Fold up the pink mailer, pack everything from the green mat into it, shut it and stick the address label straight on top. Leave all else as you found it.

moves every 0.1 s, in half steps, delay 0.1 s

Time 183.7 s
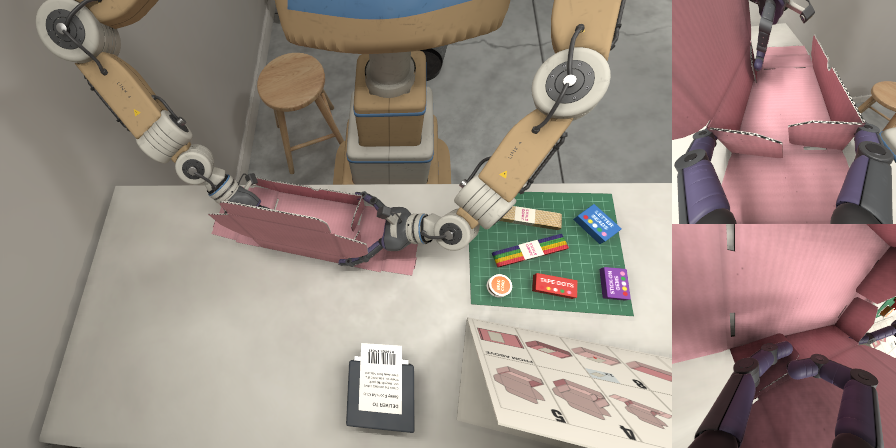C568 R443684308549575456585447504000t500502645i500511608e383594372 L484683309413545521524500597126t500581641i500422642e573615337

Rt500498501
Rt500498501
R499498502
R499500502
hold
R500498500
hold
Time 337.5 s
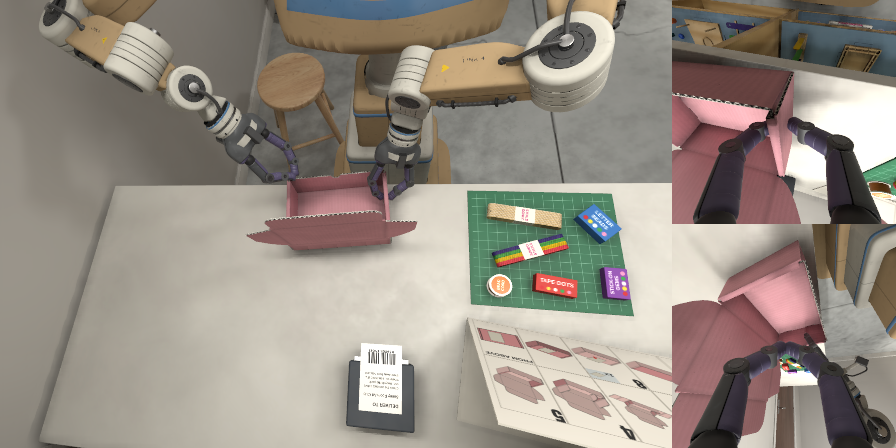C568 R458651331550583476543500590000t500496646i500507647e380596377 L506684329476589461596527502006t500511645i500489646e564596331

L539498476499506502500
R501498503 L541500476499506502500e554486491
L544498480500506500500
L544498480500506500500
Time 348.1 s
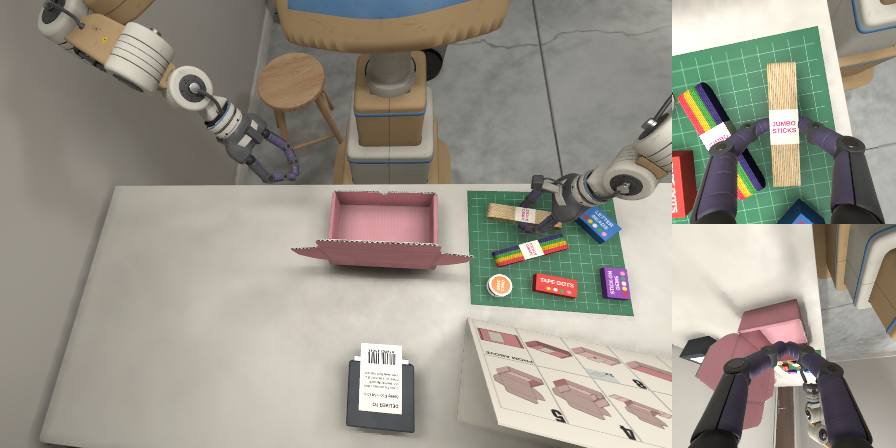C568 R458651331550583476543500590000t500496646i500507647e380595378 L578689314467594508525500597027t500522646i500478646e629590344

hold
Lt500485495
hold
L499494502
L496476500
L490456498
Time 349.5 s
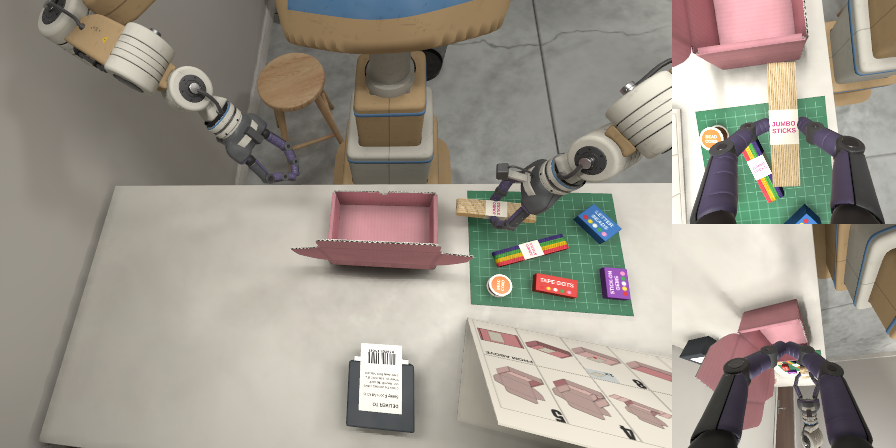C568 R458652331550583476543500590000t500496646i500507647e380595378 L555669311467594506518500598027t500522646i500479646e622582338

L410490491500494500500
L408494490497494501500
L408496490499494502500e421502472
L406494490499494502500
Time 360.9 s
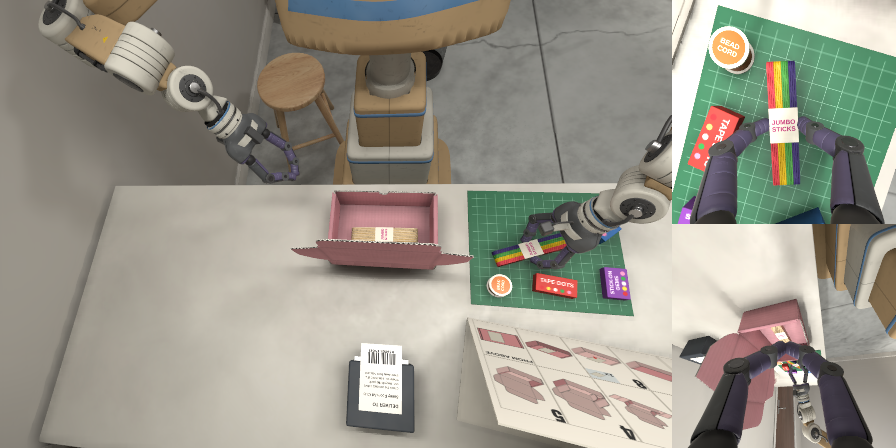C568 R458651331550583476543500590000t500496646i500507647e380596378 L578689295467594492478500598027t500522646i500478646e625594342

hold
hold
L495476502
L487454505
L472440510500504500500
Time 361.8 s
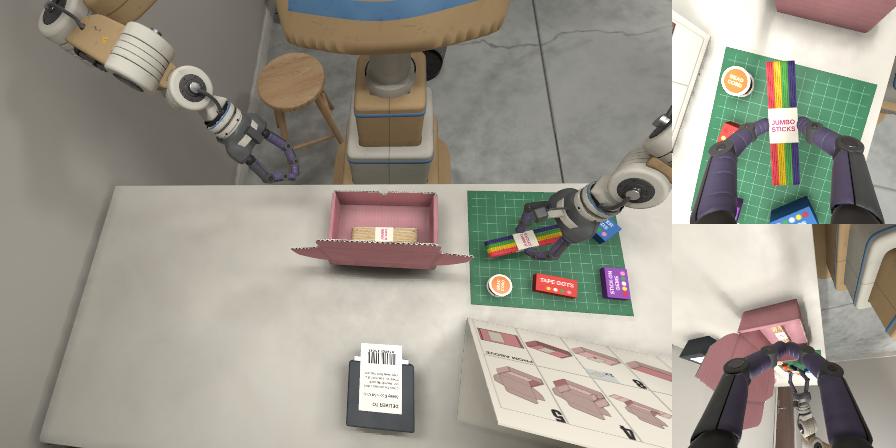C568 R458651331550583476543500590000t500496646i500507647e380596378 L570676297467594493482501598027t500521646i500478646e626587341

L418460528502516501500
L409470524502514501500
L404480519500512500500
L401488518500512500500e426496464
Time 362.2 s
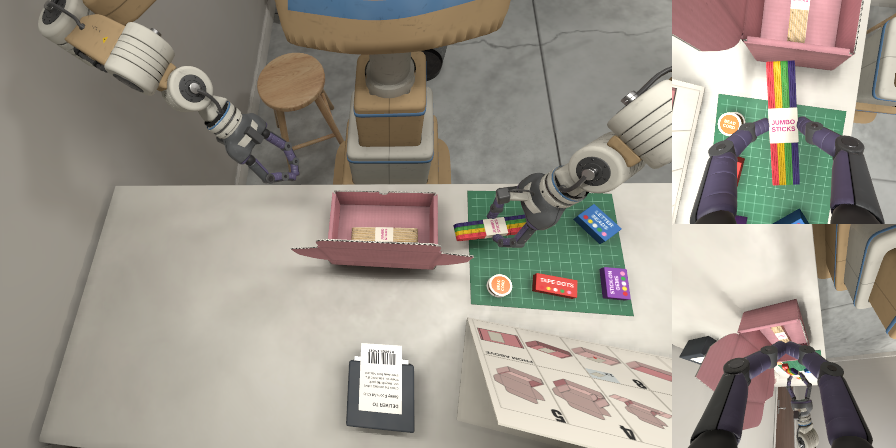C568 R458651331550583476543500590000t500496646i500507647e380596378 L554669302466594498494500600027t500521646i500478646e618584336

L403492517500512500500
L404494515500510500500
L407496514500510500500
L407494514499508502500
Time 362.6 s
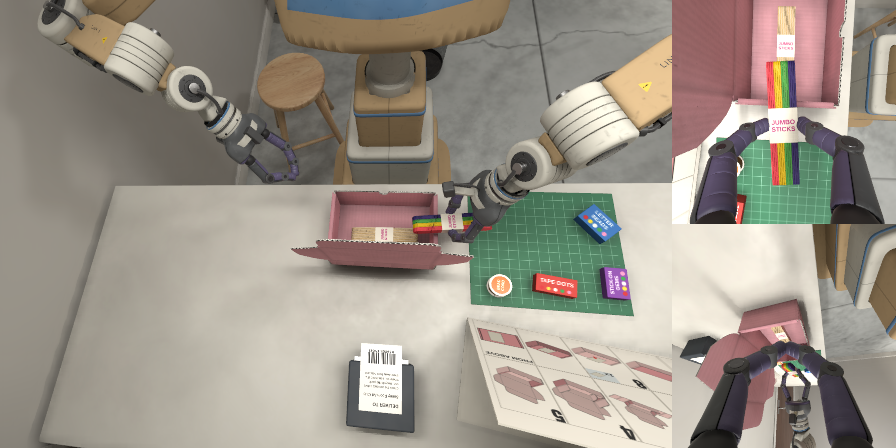C568 R458652331550583476543500590000t500496646i500507647e380595378 L534667305466594501502500600027t500521646i500478646e603584330

L407496514499506502500
L406498509499504502500e411500489
L414500502
L426500500
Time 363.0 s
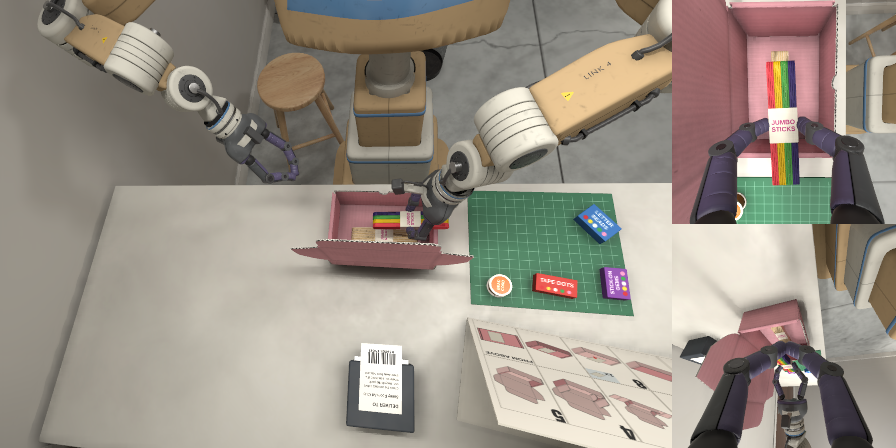C568 R458652331550583476543500590000t500496646i500507647e380596378 L514667307466594503507500600027t500521646i500478646e586585327

L442500503500502500500
L467500505
hold
hold
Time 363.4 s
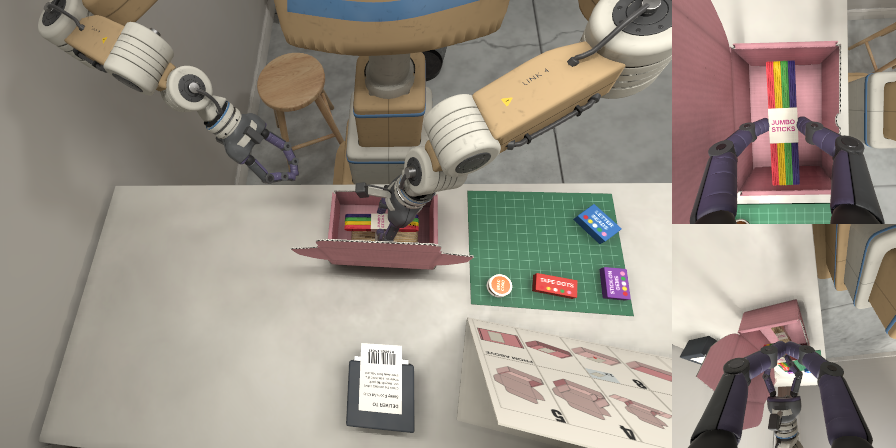C568 R458652331550583476543500590000t500496646i500507647e380596377 L501668307467594504508499600027t500521646i500478646e573585327

hold
hold
hold
L505496502
hold
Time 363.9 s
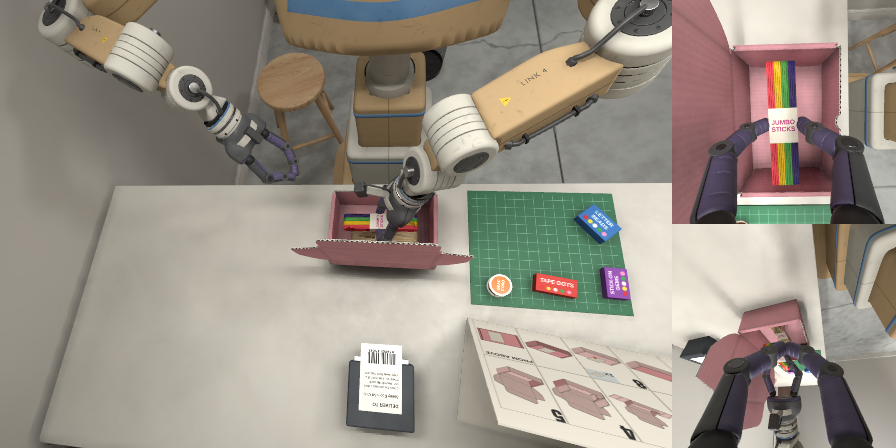C568 R458652331550583476543500590000t500496646i500507647e380596377 L501668307466594503508500600027t500521646i500478646e573586327

hold
hold
L504514502
L504532500
L509552500497500501500
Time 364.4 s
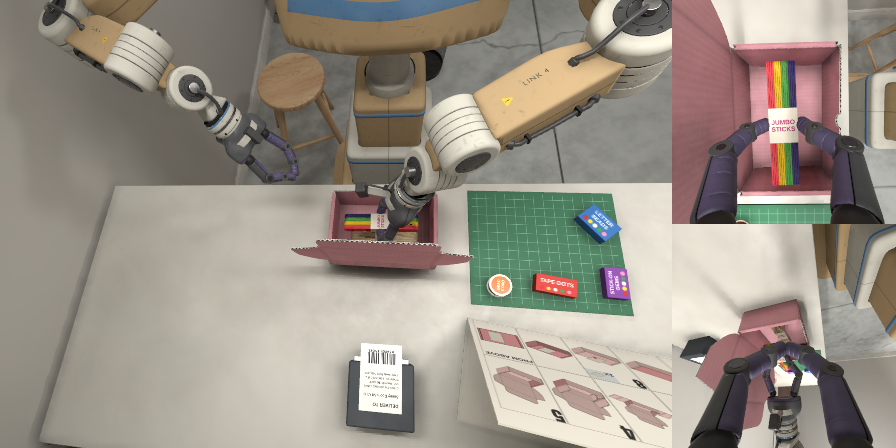C568 R458651331550583476543500590000t500496646i500507647e380596377 L502669307466594503508500600027t500521646i500478646e573586327

L512560498
L513554499
L508540501
L504522502e491508505
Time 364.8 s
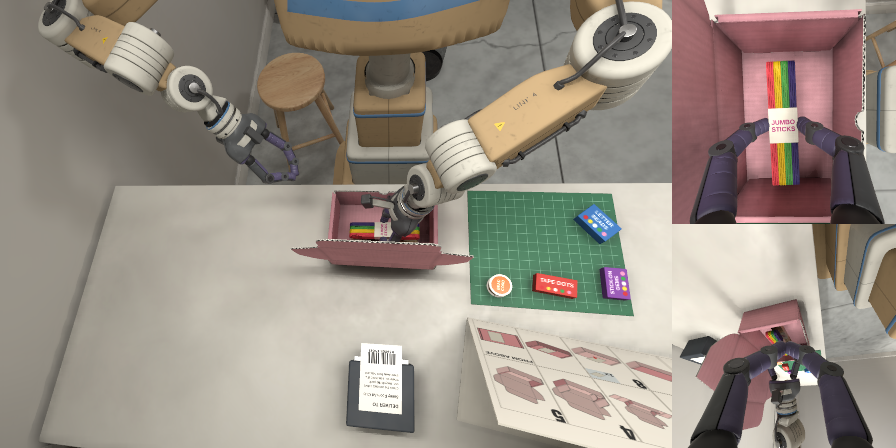C568 R458652331550583476543500590000t500496646i500507647e380596377 L503680306466594502508500600027t500521646i500478646e573593328

hold
hold
hold
hold
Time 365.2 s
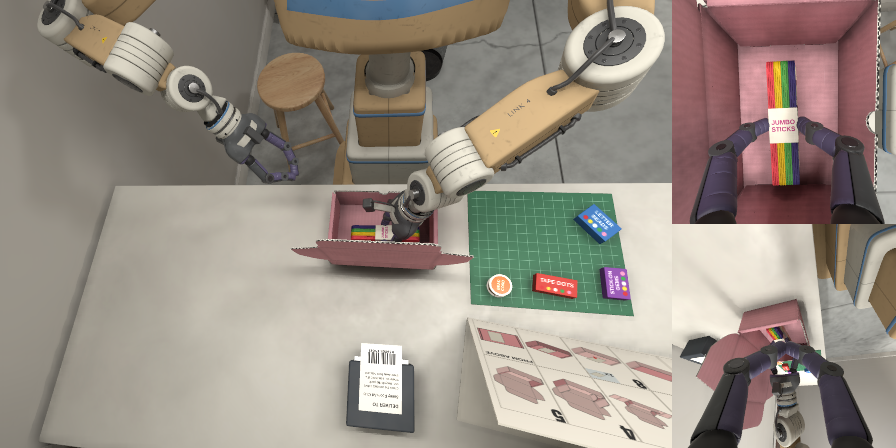C568 R458652331550583476543500590000t500496646i500507647e380595378 L503684306466594502508501600027t500521646i500478646e572594329

L504502502
L504506502
L503510503
L501508503
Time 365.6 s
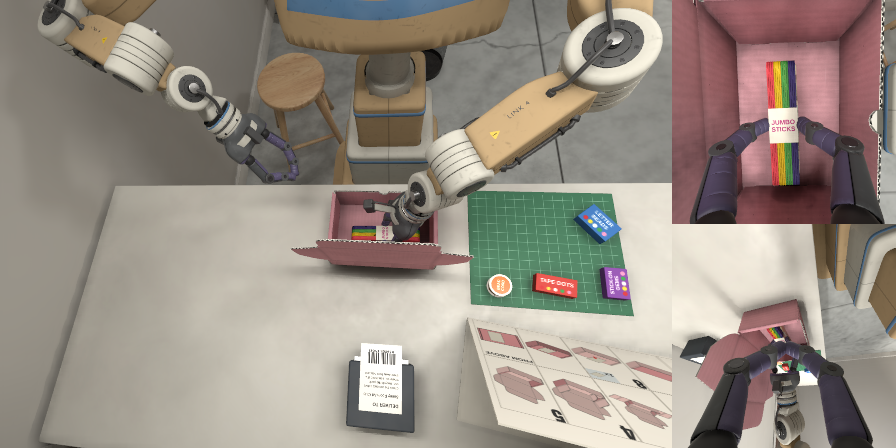C568 R458652331550583476543500590000t500496646i500507647e380595378 L504685306466594502508501600027t500521646i500478646e572595329

L503496503
hold
hold
hold
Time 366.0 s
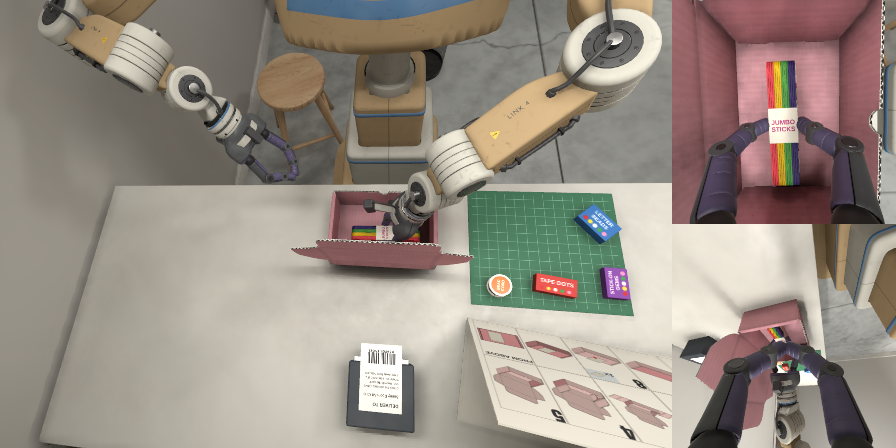C568 R458652331550583476543500590000t500496646i500507647e380596378 L504685306466594502508501600026t500521645i500478646e572595329

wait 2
Lt500488496i500518494
Lt500495498i500507498
Lt500501500i500499500
L504498502t500503500i500497500
Lt500505500i500496500
Lt500516500i500485500
Lt500526500i500475500
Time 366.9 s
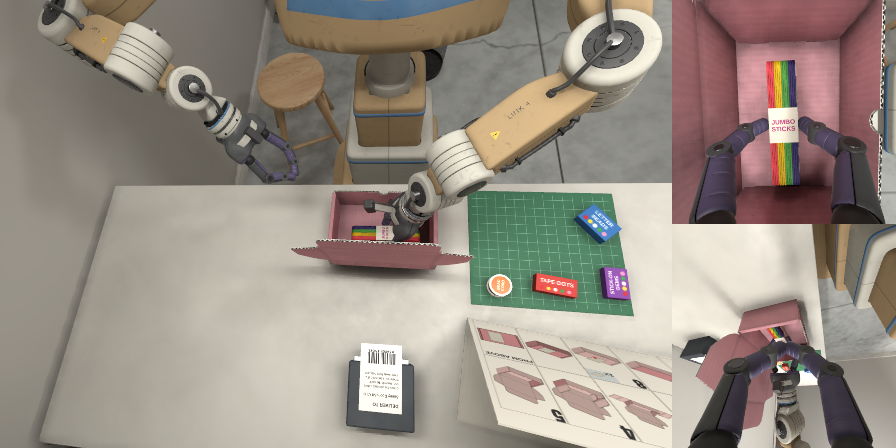C568 R458652331550583476543500590000t500496646i500507647e380595378 L504685306466594502508501600033t500525646i500475646e572595329

Lt500526500i500473500
Li500482500
hold
hold
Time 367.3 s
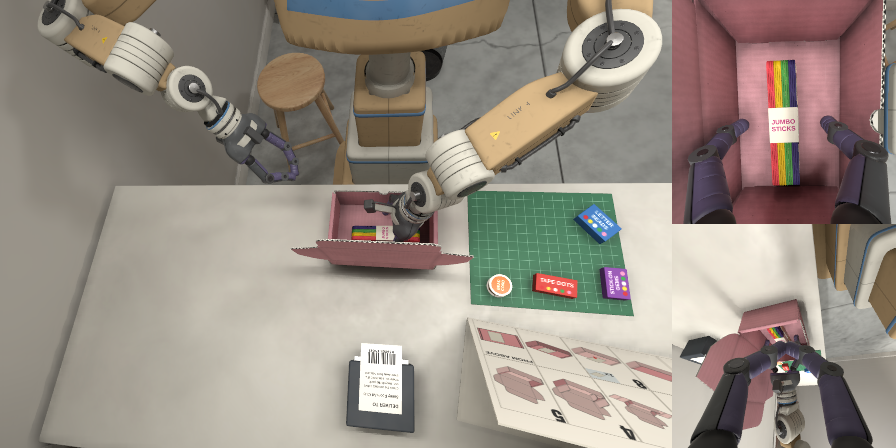C568 R458652331550583476543500590000t500496646i500507647e380595378 L504685306466594502508501600089t500553646i500448647e572595329

hold
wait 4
L501494503
L503478503
L505458504
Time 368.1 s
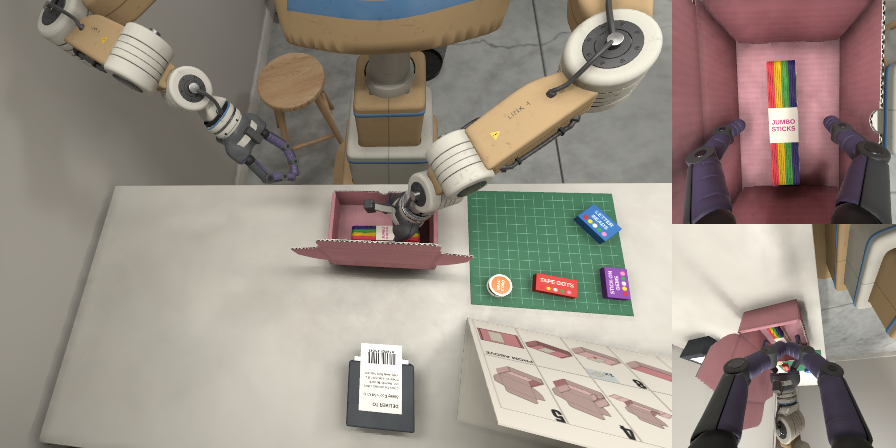C568 R458652331550583476543500590000t500496646i500507647e380595378 L504684306466594502508501600093t500555646i500446647e572595329

L512446507501502498500
L520444509500508496500
L532450507499518493500
L542456508500528491500
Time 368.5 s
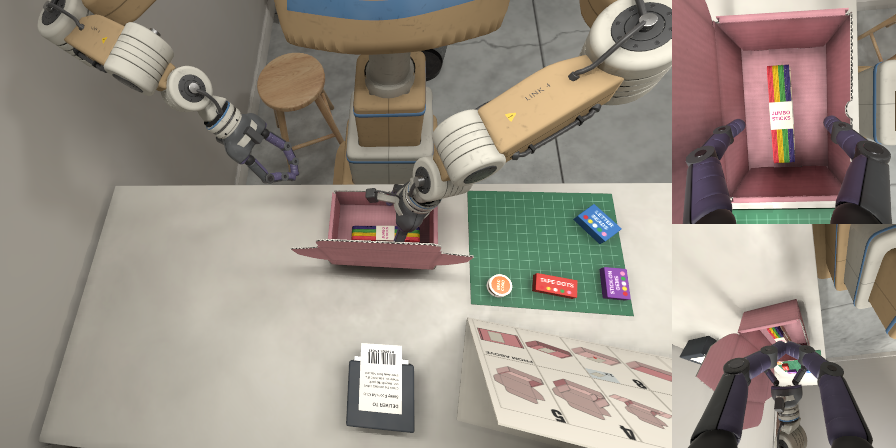C568 R458651331550583476543500590000t500496646i500507647e380595378 L506674307468595503511501599093t500555646i500446647e576590327

L550466506499532487500
L552476505499532487500
L555484504497532488500e507466499
L560488502496534489500
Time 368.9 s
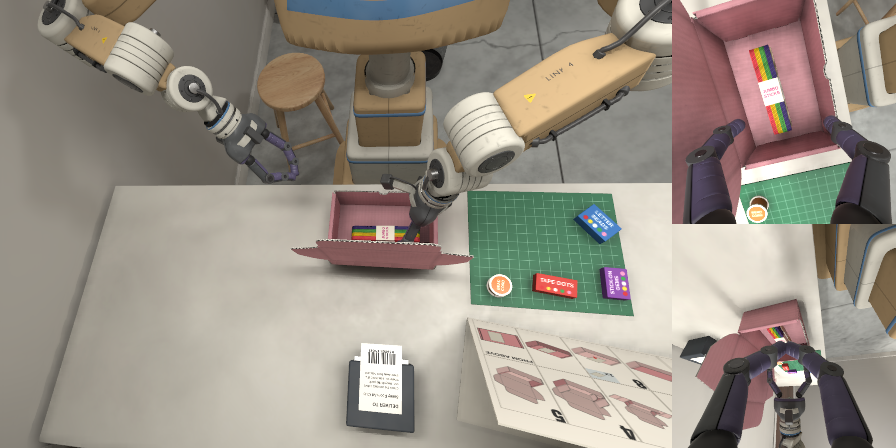C568 R458652331550583476543500590000t500496646i500507647e380595378 L516668308477597508533501594093t500555646i500445647e578582326

L560494498496534489500
L559498495496534489500
L560498493493532491500
L560496493493532491500
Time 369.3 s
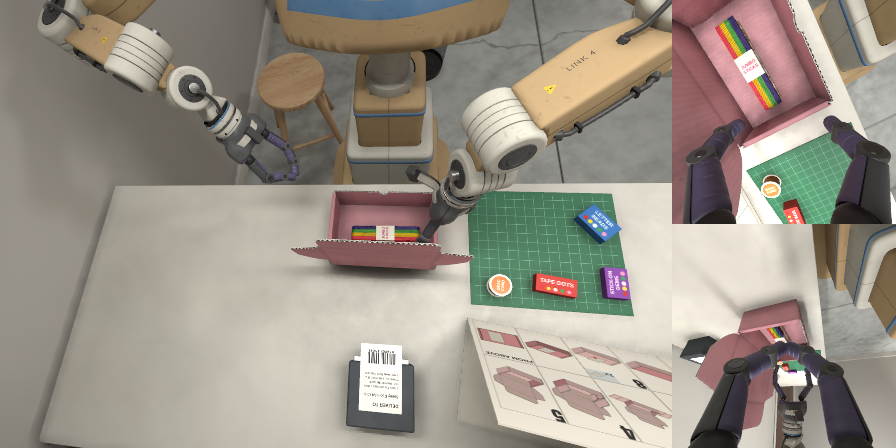C568 R458652331550583476543500590000t500496646i500507647e380595378 L528668307486599508555501584093t500555646i500445647e582577326

L560498493493532491500
L560498493493532491500
L561500490492534492500
L558504486490532493500
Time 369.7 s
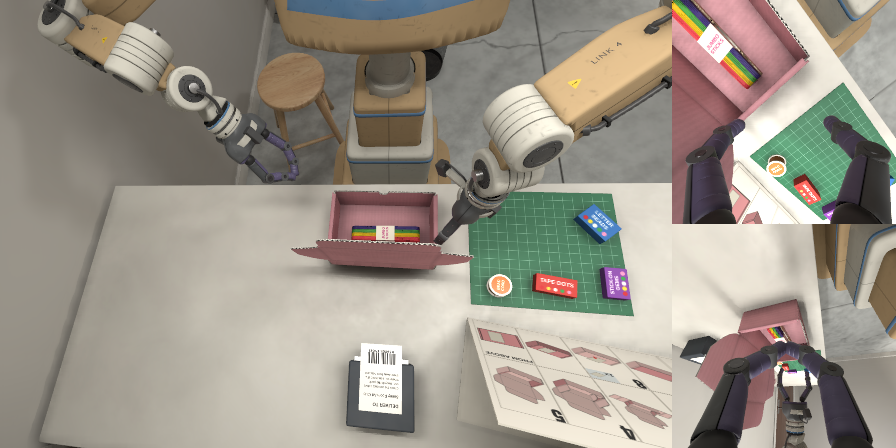C568 R458652331550583476543500590000t500496646i500507647e380595378 L540668305493600506572501569093t500555646i500445647e587574326

L555506478487532494500e518488504
L555508474487532494500
L553510469486532496500
L551512472486532496500
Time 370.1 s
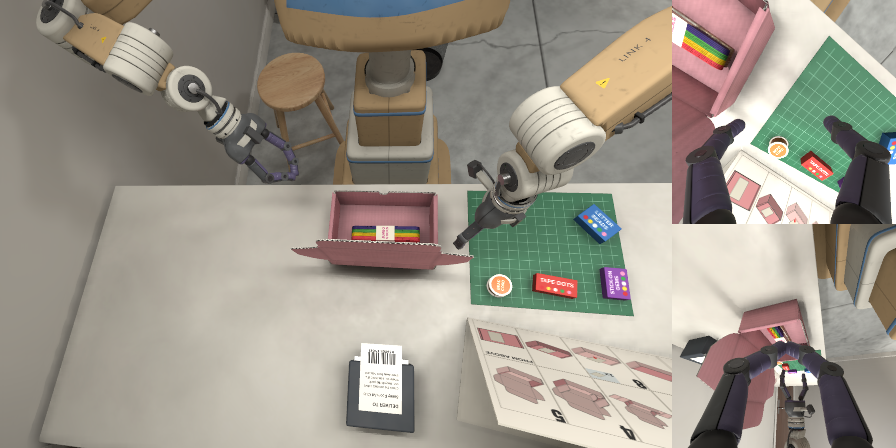C568 R458652331550583476543500590000t500496646i500507647e380595378 L551670300498600499586503550093t500555646i500445647e592571327

L550510470486532496500
L553510469486532496500
L555510469486532498500
L555508469486532498500e537510510
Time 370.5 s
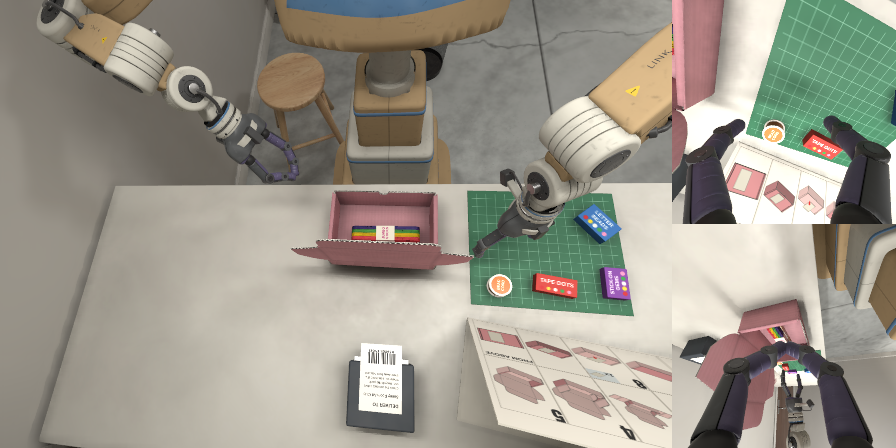C568 R458652331550583476543500590000t500496646i500507647e380595378 L561672293499599490596504529093t500555646i500445647e598572328

L554508471486532498500
L554510471486532496500e545524513
L553510469485532495500
Re503504497 L549512467486532496500e537530514
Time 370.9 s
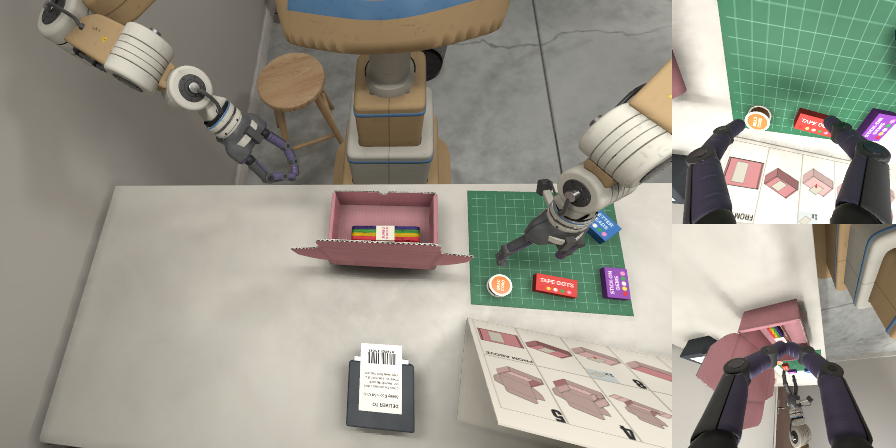C568 R458652331550583476543500590000t500496646i500507647e380595378 L572675287497598481600504506093t500555646i500445647e607574331

L547510468486532498500
L547512472486530498500
L543510477488526497500e529524515
L535504480490520498500
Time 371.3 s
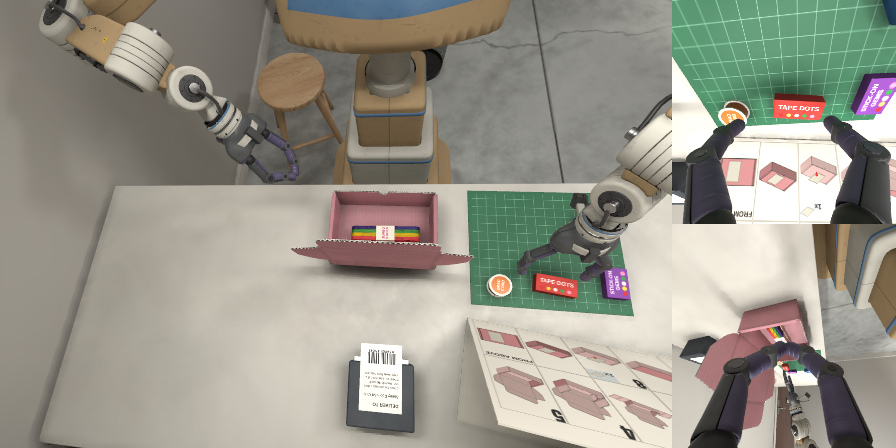C568 R458651331550583476543500590000t500496646i500507647e380596378 L582678280494596473599502484093t500555646i500445647e615578334

L524502489
hold
hold
hold
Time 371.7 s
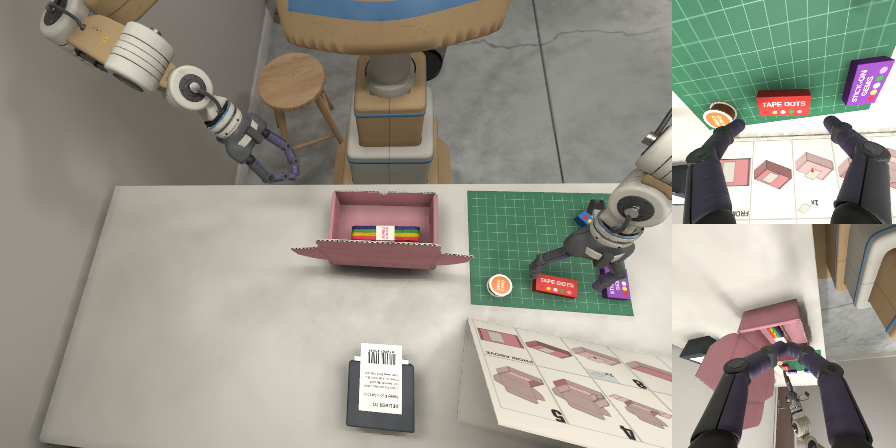C568 R458651331550583476543500590000t500496646i500507647e380596378 L586678277493595470597500477093t500555646i500445647e618581336

hold
L499498502500502500500
L498498504
L498498504500500500500
hold
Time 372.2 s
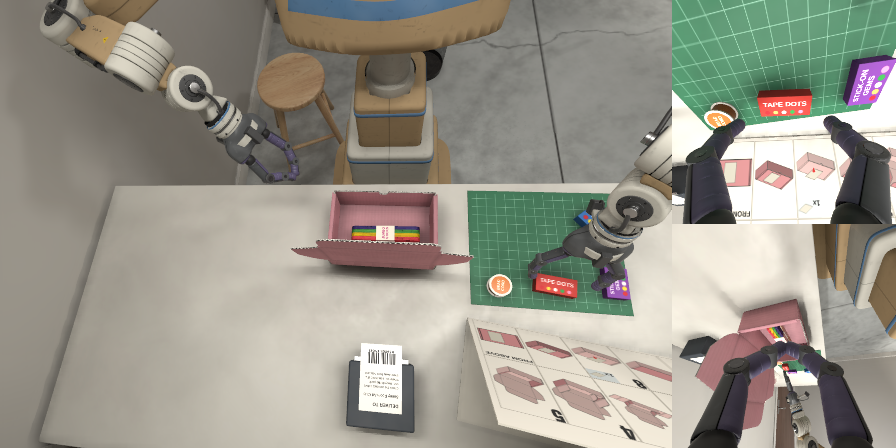C568 R458651331550583476543500590000t500496646i500507647e380596378 L586679278492595470597500476093t500555646i500445647e618581336

L499496502
hold
L499498502
L500506500
L500516500
L501532498
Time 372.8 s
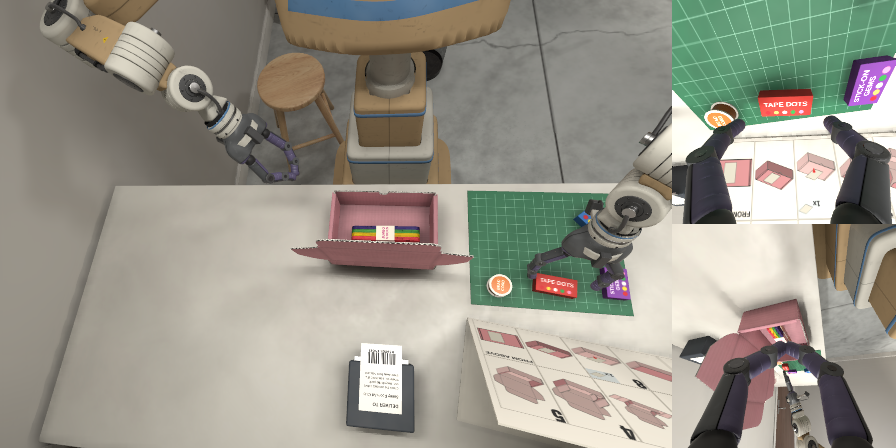C568 R458651331550583476543500590000t500496646i500507647e380596378 L585679277492595470597500477093t500555646i500445647e618581336

L501542498
L500540500
L500530500
L500516500498500499500
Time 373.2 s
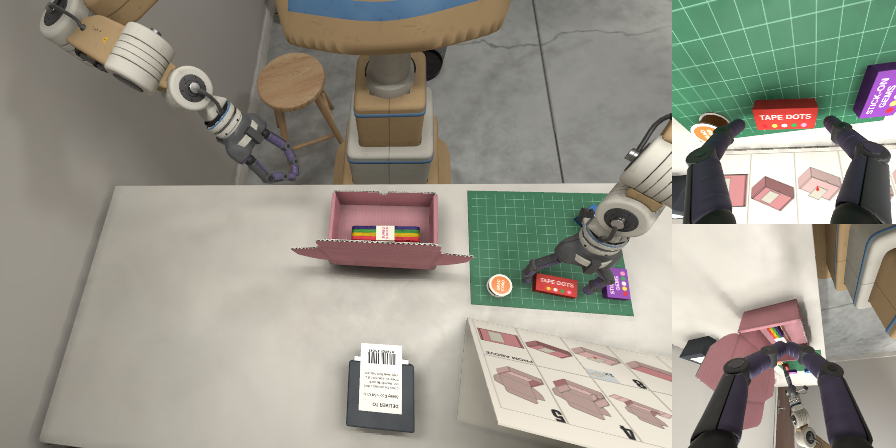C568 R458651331550583476543500590000t500496646i500507647e380596378 L585687277492595471597500477093t500555646i500445647e615586335

hold
hold
hold
hold
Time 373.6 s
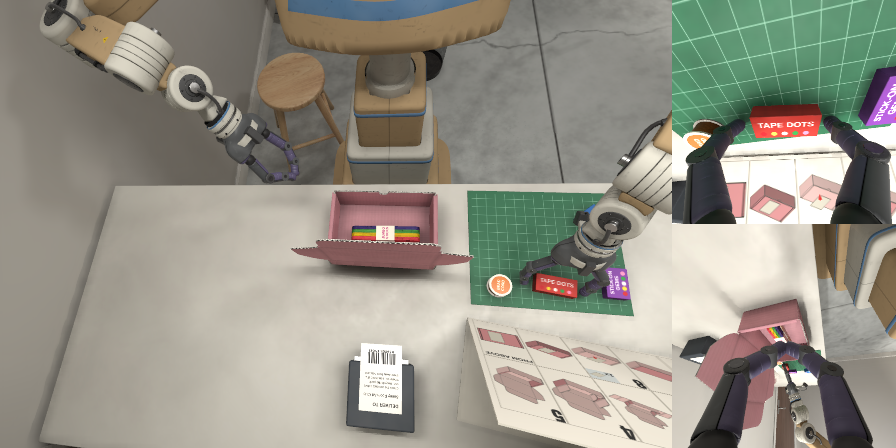C568 R458651331550583476543500590000t500496646i500507647e380596378 L585689276493595470597500477093t500555646i500445647e614588334

hold
hold
L502496501
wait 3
Lt500493500i500504499
hold
Li500505500
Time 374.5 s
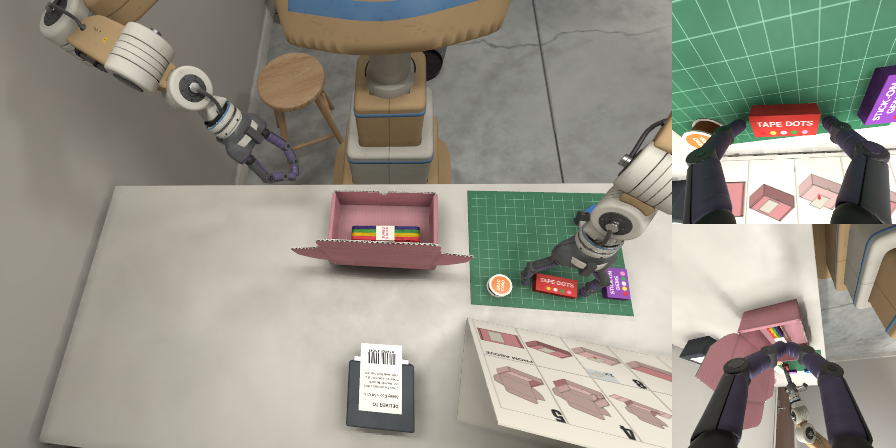C568 R458651331550583476543500590000t500496646i500507647e380596378 L585689276493595470597500477087t500551646i500448646e614588334

Lt500499500i500506500
Li500506500
Lt500499500i500505500
Lt500497500i500506500
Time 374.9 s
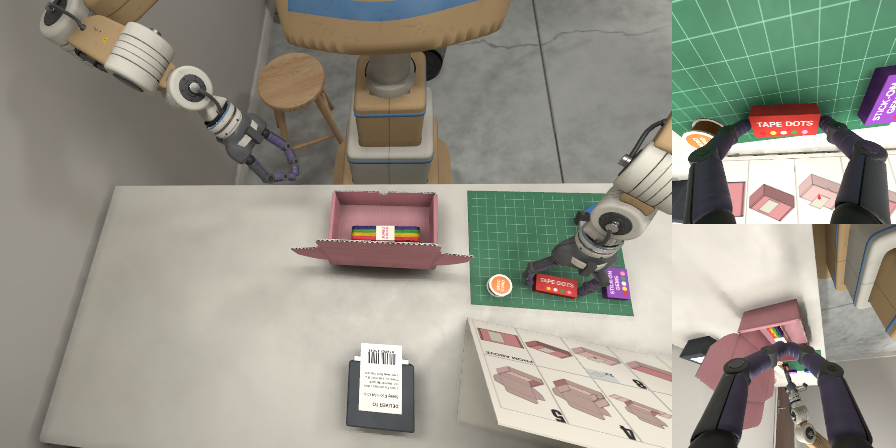C568 R458651331550583476543500590000t500496646i500507647e380596378 L585689276493595470597500477078t500549646i500454646e614588334

Lt500496500i500505500
Li500505500
Lt500499500
Lt500494500i500511499
Lt500488500i500519498
Lt500486499i500520497
Lt500484499i500522497
